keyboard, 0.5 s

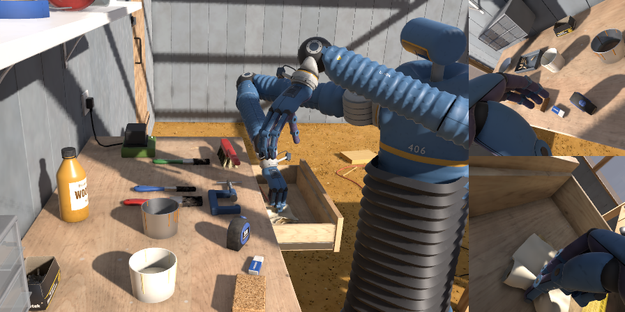R 172 723 1424, -1 100 1, 35 2 -94, 0, tips 17 29 145, 16 46 141, 6 37 70, -9 35 59. L 127 356 1042, 0 100 0, 64 0 77, 116, tips 15 27 139, 23 -111 142, 6 -111 142, -10 -112 137. Camera 742, 1 35 94, 100 -3 0

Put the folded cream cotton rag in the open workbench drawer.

R> a2 w6 z6 thumb -2 -22 1 index -2 23 7 middle 0 -1 8 ring 0 -2 7
